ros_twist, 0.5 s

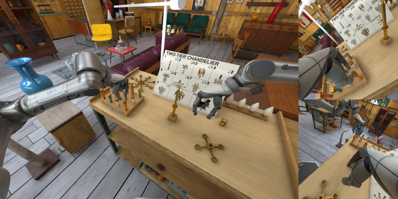R 472 -215 952, -29 11 -95, 37 93 -1, 24, tips 14 23 134, 17 78 136, 7 47 80, -11 43 71. L 577 157 953, 0 0 -100, -86 50 0, 10, tips 15 -31 132, 18 -66 133, 7 -47 79, -11 -44 70. Base. Camera 138 3 1335, 74 3 -67, 4 -100 0

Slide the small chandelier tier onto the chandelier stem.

right_twist: {linear: {x: -0.115, y: -0.065, z: -0.111}, angular: {x: 0.05, y: 0.17, z: 0.64}}
right_gripper: {position: 0.023}
right_thumb: {thumb_x: 0.000, thumb_y: 0.000, thumb_z: 0.000}
right_index: {index_x: 0.000, index_y: 0.000, index_z: 0.000}
right_middle: {middle_x: 0.000, middle_y: 0.000, middle_z: 0.000}
right_ring: {ring_x: 0.000, ring_y: 0.000, ring_z: 0.000}
left_twist: {linear: {x: 0.000, y: 0.000, z: 0.000}, angular: {x: 0.00, y: 0.00, z: 0.00}}
left_gripper: {position: 0.021}
left_thumb: {thumb_x: -0.001, thumb_y: 0.015, thumb_z: 0.003}
left_index: {index_x: -0.002, index_y: -0.016, index_z: 0.004}
left_middle: {middle_x: 0.000, middle_y: 0.000, middle_z: 0.002}
left_ring: {ring_x: 0.001, ring_y: 0.001, ring_z: 0.002}
cmd_vel: {linear: {x: 0.000, y: 0.000}, angular: {z: 0.000}}
